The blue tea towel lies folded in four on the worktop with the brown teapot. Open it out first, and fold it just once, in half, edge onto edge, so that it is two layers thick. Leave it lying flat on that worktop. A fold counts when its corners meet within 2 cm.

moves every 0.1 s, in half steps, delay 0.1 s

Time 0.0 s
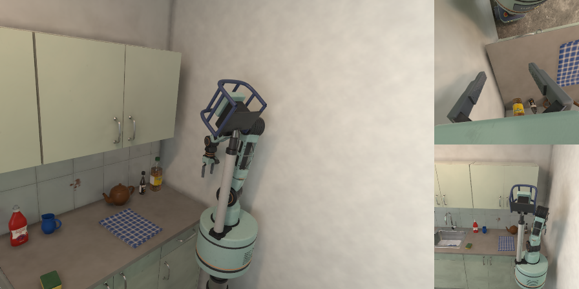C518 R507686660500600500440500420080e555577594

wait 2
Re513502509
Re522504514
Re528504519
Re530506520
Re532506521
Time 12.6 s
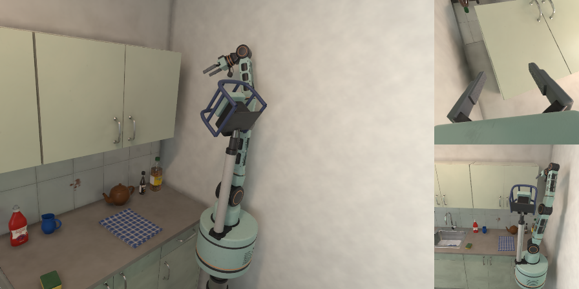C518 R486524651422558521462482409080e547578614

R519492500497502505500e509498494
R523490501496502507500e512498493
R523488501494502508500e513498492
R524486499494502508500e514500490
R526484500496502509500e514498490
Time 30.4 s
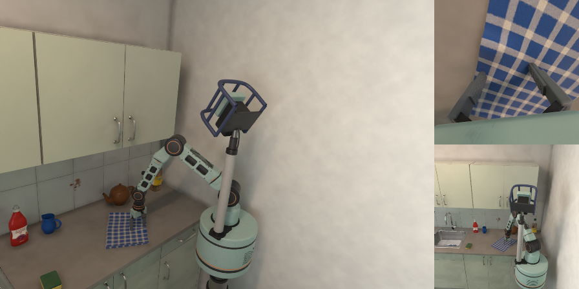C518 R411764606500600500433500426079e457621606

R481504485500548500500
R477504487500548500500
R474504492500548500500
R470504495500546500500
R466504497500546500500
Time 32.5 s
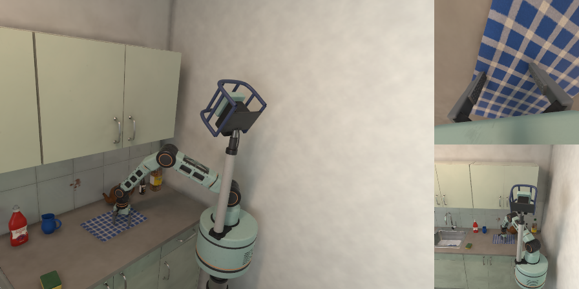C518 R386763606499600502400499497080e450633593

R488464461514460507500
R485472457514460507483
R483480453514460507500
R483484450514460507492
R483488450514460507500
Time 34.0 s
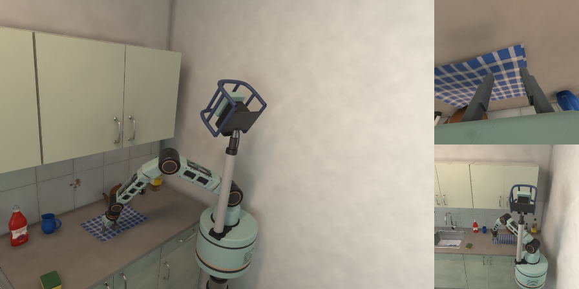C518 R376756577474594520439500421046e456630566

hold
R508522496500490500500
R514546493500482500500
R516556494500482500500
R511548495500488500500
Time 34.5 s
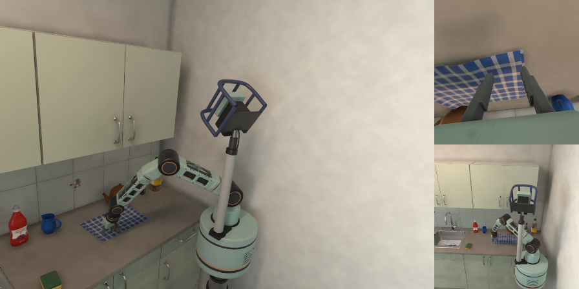C518 R377760576472594519444501417046e455631565

R504534498
R503526499500498500491
R500516500
R502516501500500500490
R501518503500500500490
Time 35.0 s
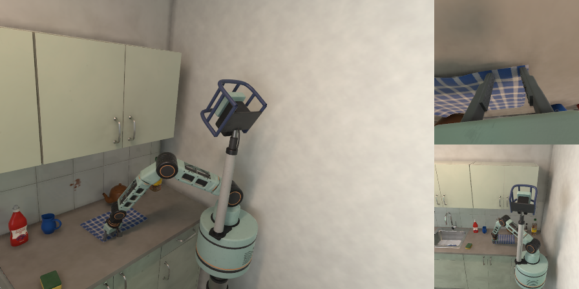C518 R378766575471594518449500414045e454635565

R499514502500500500490
R499514504501500498490
R499512502501500498490
R499514504
R499510502500500500493
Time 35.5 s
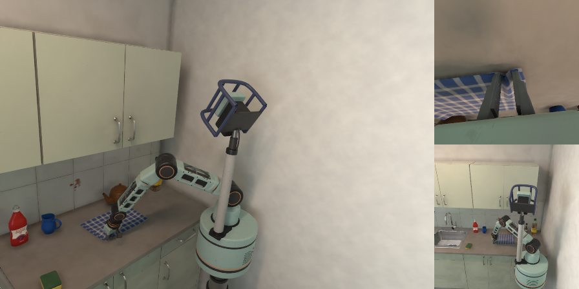C518 R377769576471594517449500414014e453637565

R498512503500500500493
R497508501
R499510502
R499512502
hold
R499512502
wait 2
R506482509
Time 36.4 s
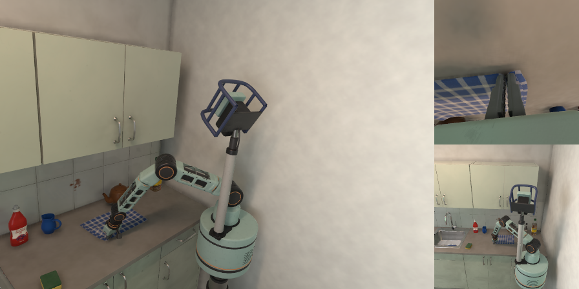C518 R377769576470594517449499414004e452638565

R512450518
R521410530499502497500e530420539
R527390535
R522414529497502498500
hold
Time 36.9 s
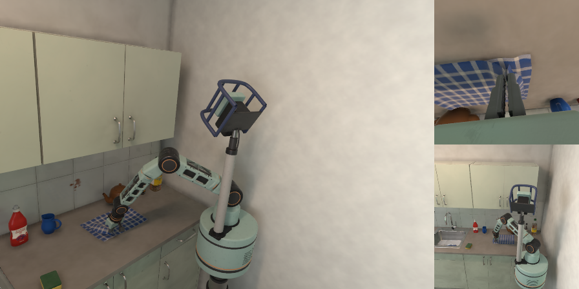C518 R380758580471594517448500414005e456627570

R504486505
hold
hold
hold
hold
R514458519498500499500
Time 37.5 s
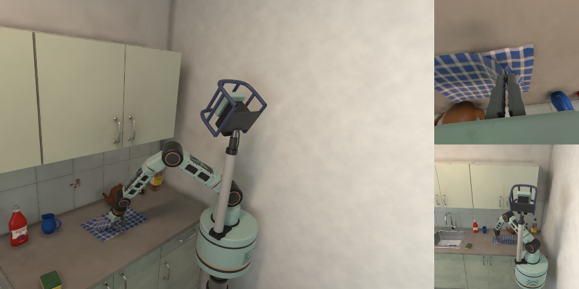C518 R381752582472595516448499415005e458622573

R530418539497500498500
R545388559495502497500
R554384567493502496500
R555392572493502496500
R558398579493502496500
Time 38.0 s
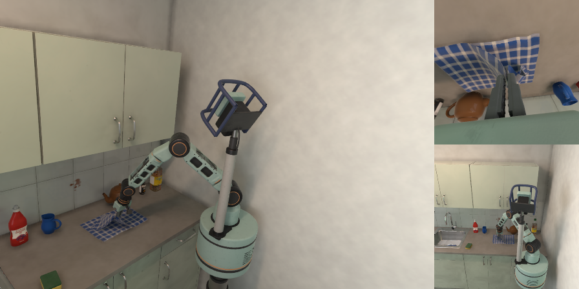C518 R387737590473595514447498415005e467610582

R565406586493502496500
R569414591493502496500
R573424596492502494500
R576434603492502494500
R580448608493502496500
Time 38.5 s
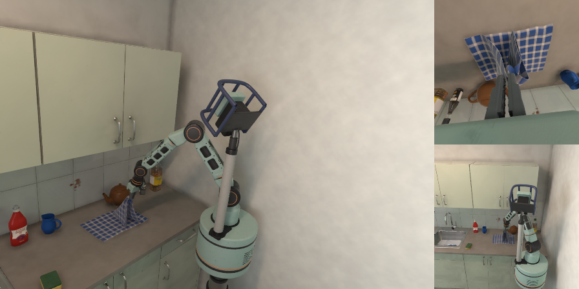C518 R400717608476597510446495416005e483594598

R581462609493502496500
R585476611493502496500
R585490614493502496500
R585506614493502496500
R582520612493502496500
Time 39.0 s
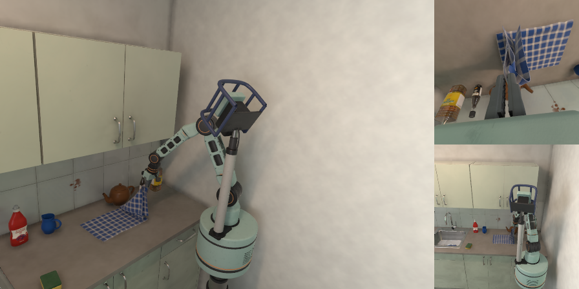C518 R418710631479598505445492417005e498587611

R581536609493502496500
R578550607493502496500
R577564601493502496500
R573576596493502496500
R567586590493502496500
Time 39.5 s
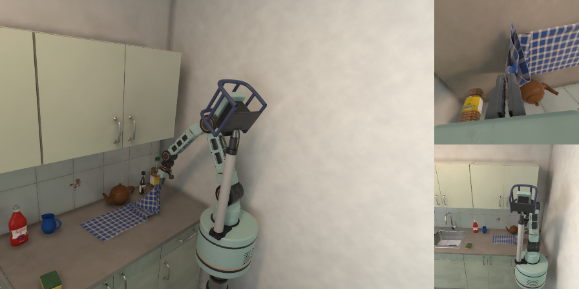C518 R435718654482598500444490418005e503589625

R564594585493502496500
R559602577493502496500
R554610571495502497500
R549618564495502497500
R544620558495502497500
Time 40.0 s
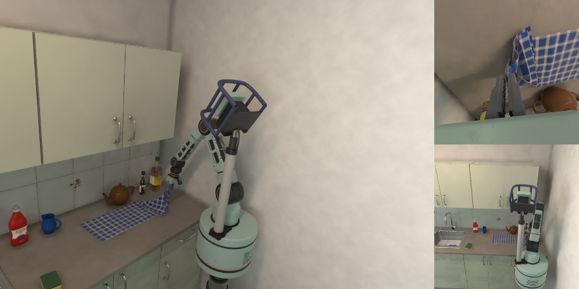C518 R448738672485599495442487419005e500600645

R536614548
R529602536
R520580525
R515560517
R508534510
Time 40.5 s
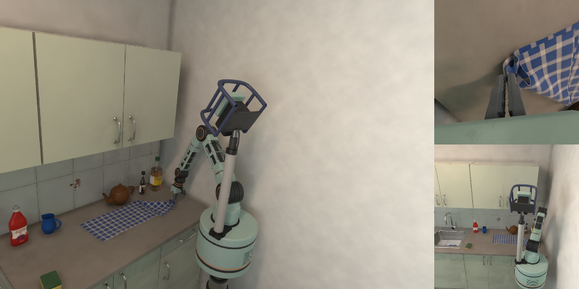C518 R455761682486599493441486420005e497617662

hold
hold
hold
R502494501500500500539
R502486501
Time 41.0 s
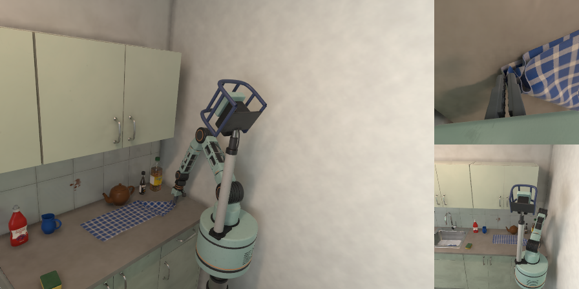C518 R456766683486599493441486420005e497620665

R503480499
R504476501
R505466503
R506452506
R506438506
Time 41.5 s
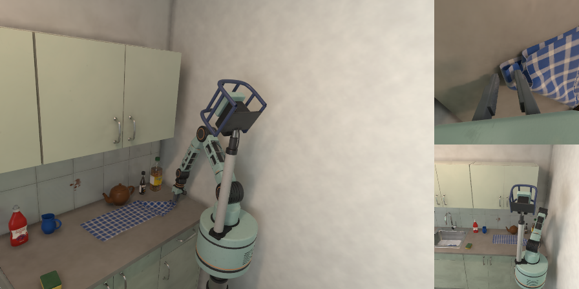C518 R457761683486599493441486420039e499617663

R503436502
R502454501
R500476500
hold
hold
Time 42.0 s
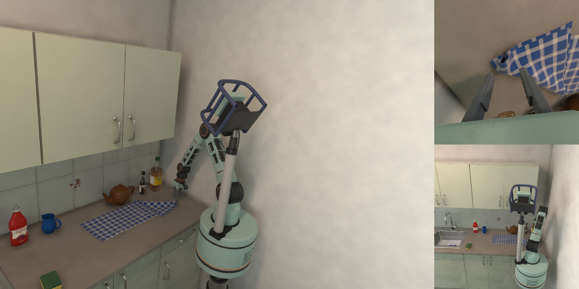C518 R458751684486599493441486420044e503610659

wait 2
R488494475509498508500
R476488453518496517497
R465490429525494524500
R463496425528494526496
R461506424528494526500
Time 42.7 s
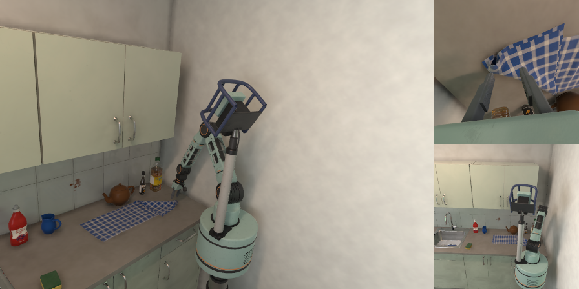C518 R454750678479598501444489418044e502606655

R460510426527494528500
R461514424527494528500
R462520427527494528500
R463528432528494526500
R468534440525494524500
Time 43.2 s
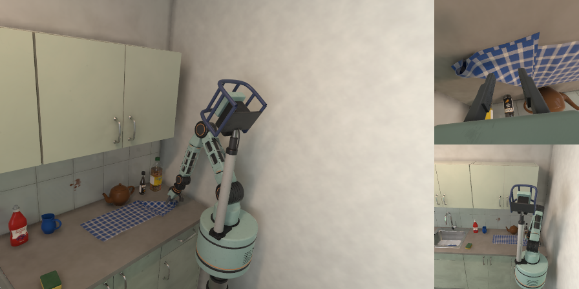C518 R446752662460590519449495414040e494607650

R479526460518496517500
R492514480511498509500
hold
hold
hold
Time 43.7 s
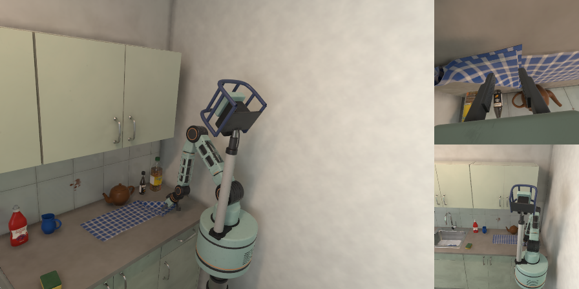C518 R441757654450582528452501412040e483615649

hold
R500520507500496500500
R497540515500494500500
R499548516
R498542511500496500500
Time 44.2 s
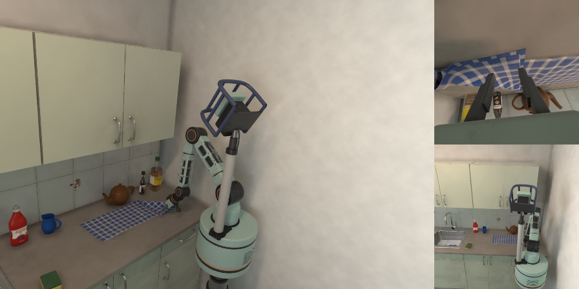C518 R441761656450582527453501411040e483617651

R499530502
R500522500500498500491
R500516500
R500512500500500500490
R497514501
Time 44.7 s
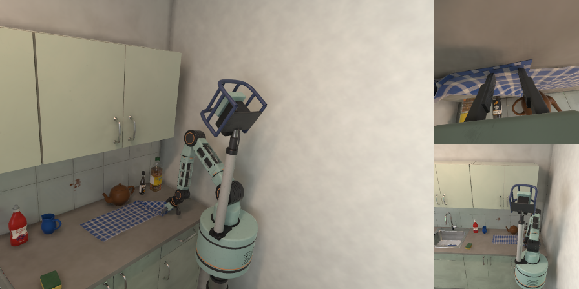C518 R441766656449582527455501411039e480624655

R496516502
R496514502498500499490
R496516502498500499490
R497512501498500499490
R496514502498500499491
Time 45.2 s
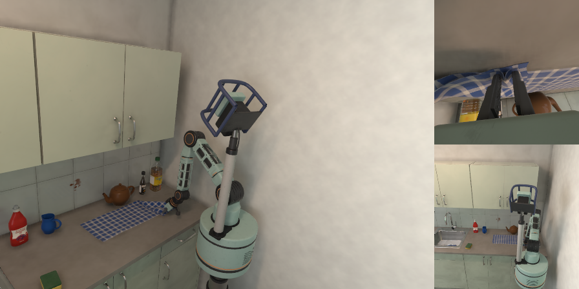C518 R440767657449582526455500411014e480625656

R496510502500500500495
R496512502
hold
hold
hold
R496486507498504499500
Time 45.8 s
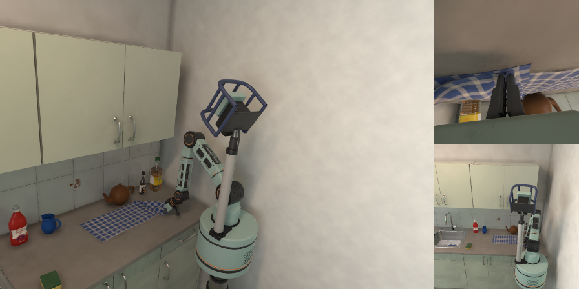C518 R440768657448581527455500411002e479626656

R496462514496508499500
R493442522489518502500
R496436521484526506500
R497454515487524506500
hold
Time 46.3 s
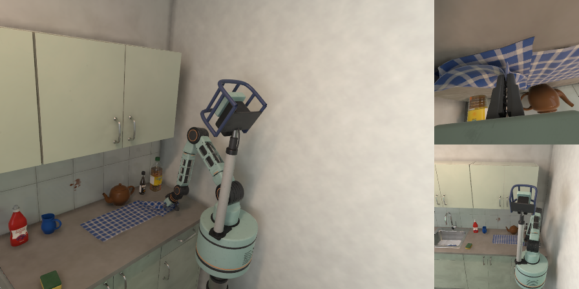C518 R439760660450582527446494416002e485618654

hold
hold
hold
R499480509493512503500
R497460519487526506500
R495444530480536508500
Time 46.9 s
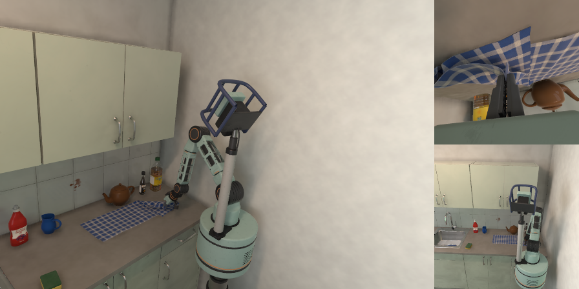C518 R439757661451583527441491419002e487615654

R492440533477540509500
R490442537477540509500
R489444538477540509500
R490448541478540507500
R489452546480540508500
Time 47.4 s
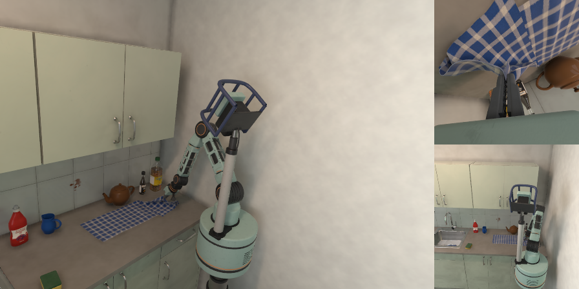C518 R437746668453584528423476441002e497606651

R487456549480538508500
R486460553479538510500
R487466556477540509500
R485472559477540509500
R485480562478540507500
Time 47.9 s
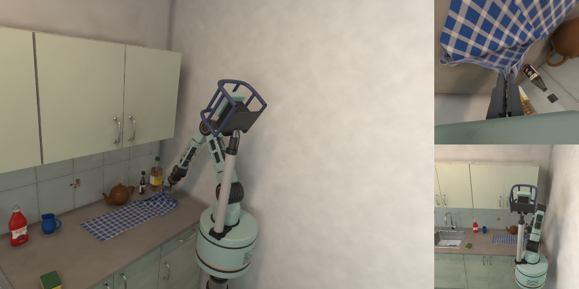C518 R435737679456585528412464470002e503601649

R484488564480540508500
R484498564480538508500
R484506564479538510500
R485516562479540510500
R486522561479540510500
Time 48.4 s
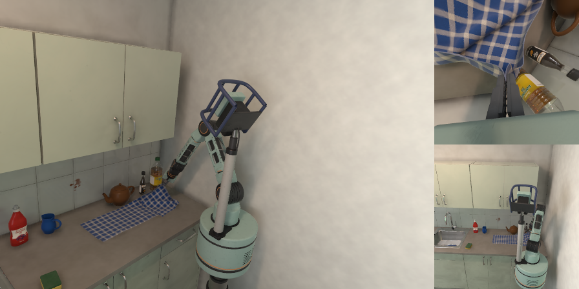C518 R431735692458587527410456502002e501603650

R486530558480540508500
R486536553478540507500
R487542549478540507500
R489546546479540510500
R490550541479540510500
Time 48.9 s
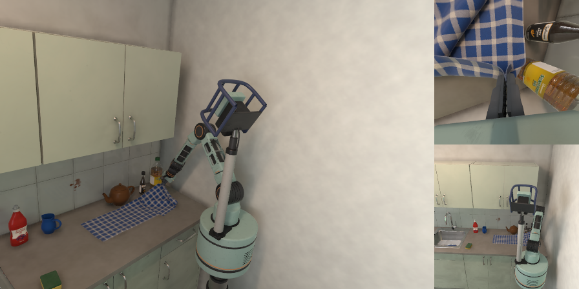C518 R428742705461589524420454539002e493613656

R492554541480540508500
R491556535480538508500
R490558529480538508500
R493562529483534508500
R494564527486528507500
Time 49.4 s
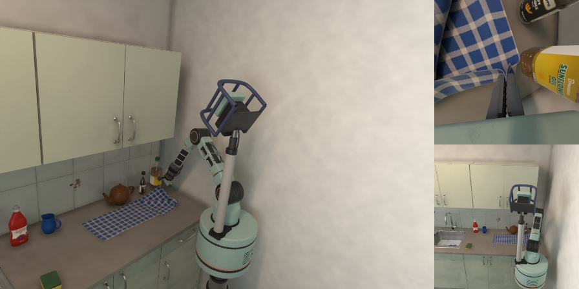C518 R426753712462590522436457563003e488622660

R495562523491518503500
R496554517
R499536512
R499518504
hold
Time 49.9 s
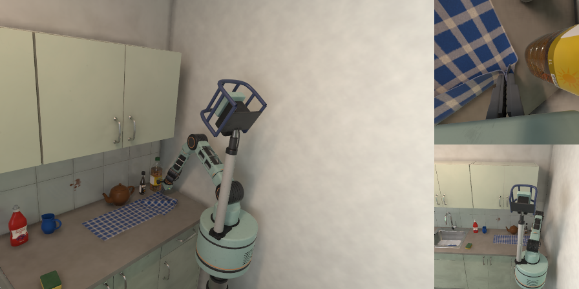C518 R425765717462590520446460574003e485633666

hold
hold
R503494499500500500533
R504490498
R507486497
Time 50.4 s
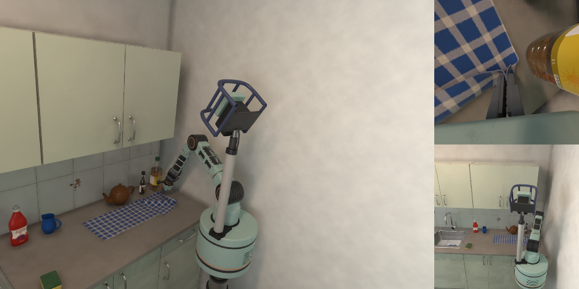C518 R425766717462590521446460574003e485633666

R507482497
R511470505
R514456512
R513440513
R509436508
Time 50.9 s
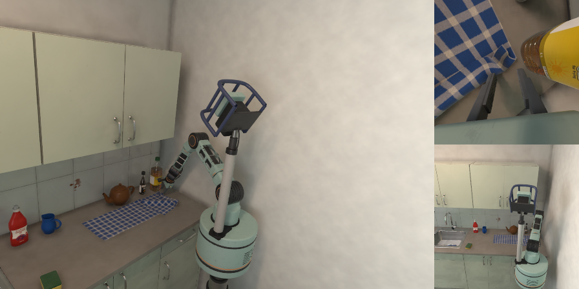C518 R427759718462590521446460574036e487628664

R502450504
hold
hold
R500498500
hold
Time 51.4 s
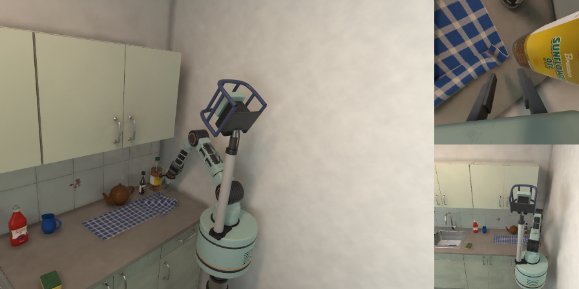C518 R428753719462590521446460574036e486624660

hold
hold
R510492456497492493500
R518484414495484485500
R526482378493478478500
R529488368493478474500
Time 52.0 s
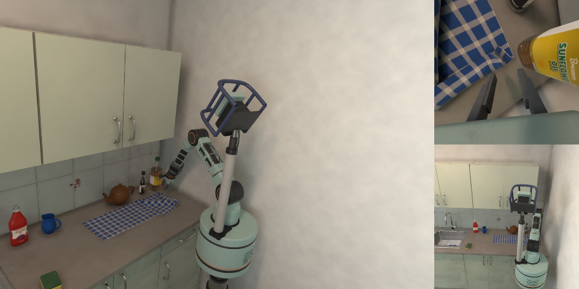C518 R429752713464592518442463572036e485621657

R531498367493478474500
R532502365493478474503
R531504362493478474500
R532508365492476473500
R532512365492476473500
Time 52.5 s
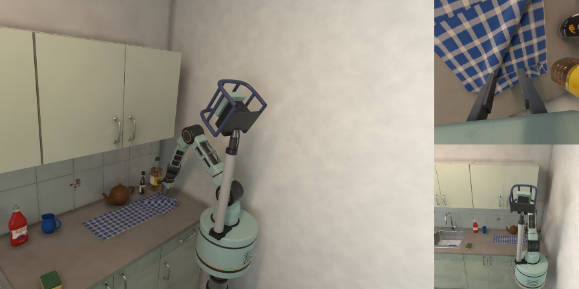C518 R435750685479597509426478563036e477612638

R531518367492476473500
R529530373492478476500
R527540386492480476500
R519534421495486482500
hold
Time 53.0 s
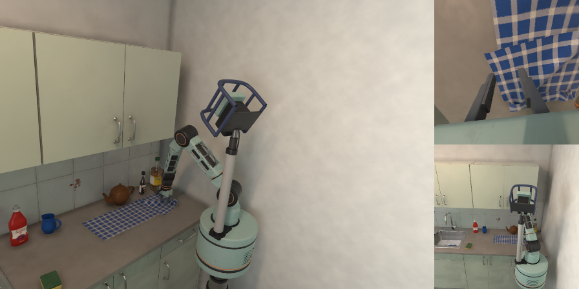C518 R440755658496600501414496550039e469612620

R503504488
hold
hold
R500500500
R499514502500498500500
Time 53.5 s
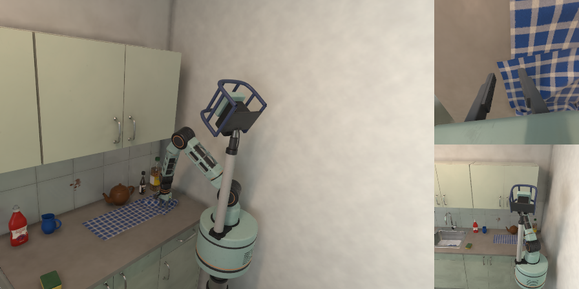C518 R442758652500600500412500547039e466613617

R496538502
R494554501
R496552499
R498538499
R500528500
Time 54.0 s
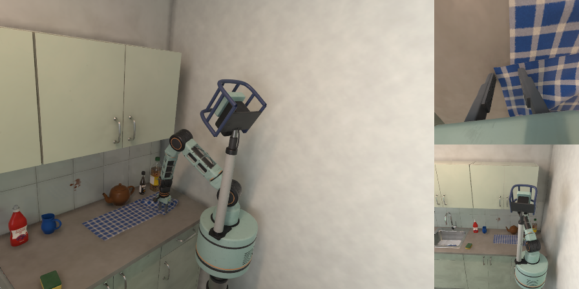C518 R441766653501600500412501547039e462620621

R500522500499498502492
R500514500
R503516499498500499490
R503518499499500497490
R503520499499500497490
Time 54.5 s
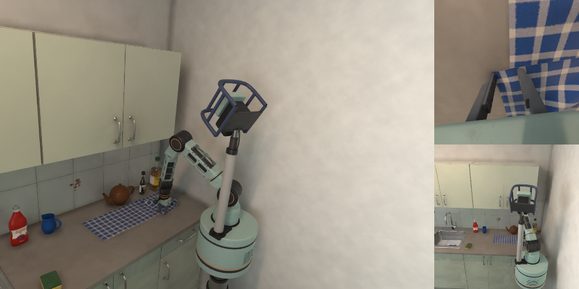C518 R441768653499600500411499546032e462621623

R504516498499500497490
R505518496499500497490
R504514498498500499492
R505516496498500499493
R503512499498500499495
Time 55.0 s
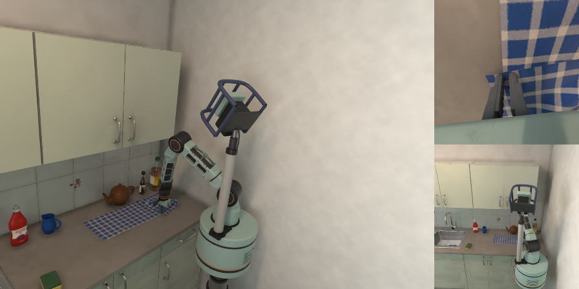C518 R441770653500600501411499546004e461622624

hold
hold
hold
hold
R504494498
R504478498499500497534
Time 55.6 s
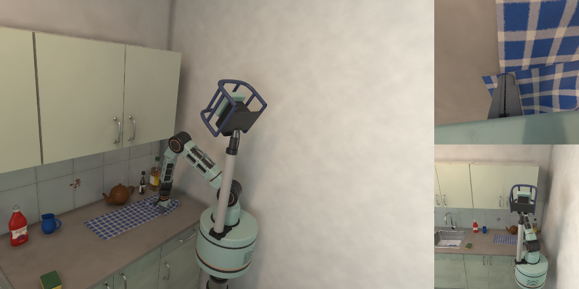C518 R441771653499600500411499546000e461623624

R503472499
R501470498
R502478501500500500500
R500484500
hold
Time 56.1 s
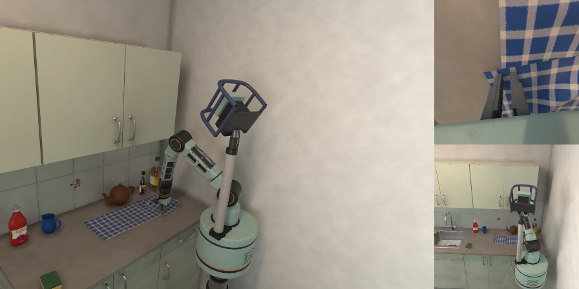C518 R441766653501600500411501546023e462619621

hold
R500498500
hold
R500498500
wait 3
R515508495502498504504
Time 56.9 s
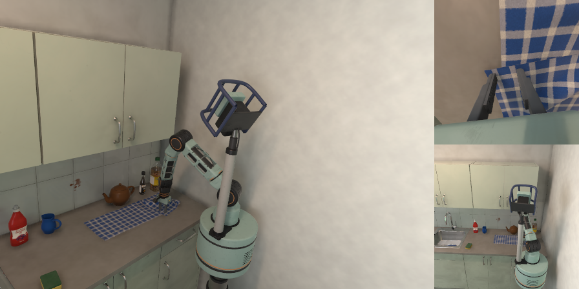C518 R441765653500600500411500546034e463619621

R529516493504498508500
R529524493
R518524498501500506496
R506520499501500503500
R501518498500500500490
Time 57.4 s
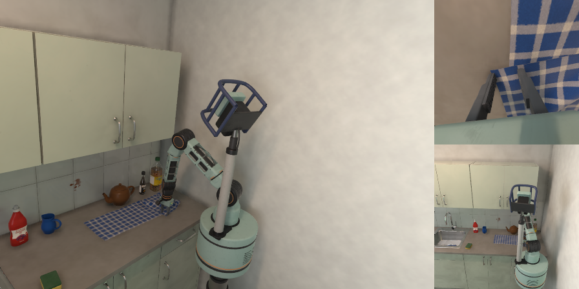C518 R445768652497600502411496546036e465618626

R501520498500500500490
R501522498500500500490
R501516498500500500490
R501518498500498500490
R500516500500500500493
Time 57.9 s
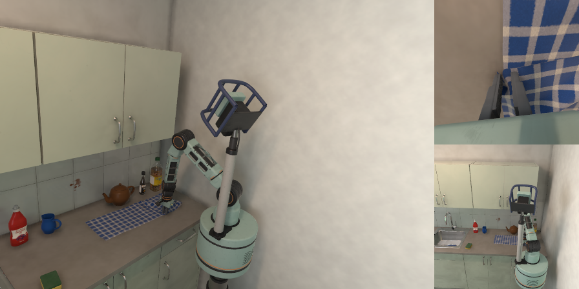C518 R445770652496600502411496546014e465619628

R503516499500500500493
R502514501
R502516501
R502516501498500499495
hold
